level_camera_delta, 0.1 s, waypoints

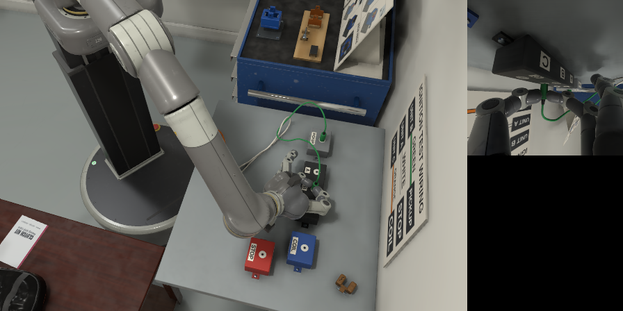R 189 922 516, 65 53 55, -66 3 75, 7, tips 0 -18 159, 30 94 176, 0 12 160, -30 95 176. Base. Camera 976, -2 83 55, 100 2 0

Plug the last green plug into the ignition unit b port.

R500511501500500500493t500518488i500499501m500473481r500499500 B500500500
